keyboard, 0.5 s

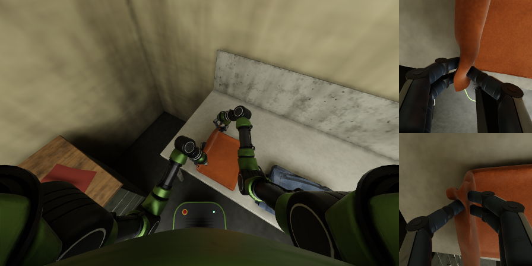R 135 755 526, -15 98 9, 85 17 -50, 4, tips 0 -10 142, 12 11 144, -12 11 144. L -3 755 284, -1 98 18, 89 9 -44, 4, tips 0 8 142, 12 -13 146, -12 -13 146. Base. Head 0 57. Camera 862, 0 84 54, 100 0 0

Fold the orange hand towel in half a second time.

R> d25 r29 s16 i2 j3 x4 thumb 0 1 0 index 0 -1 0 middle 0 -1 0 L> d25 r29 s15 i2 j1 x4 thumb 0 -1 0
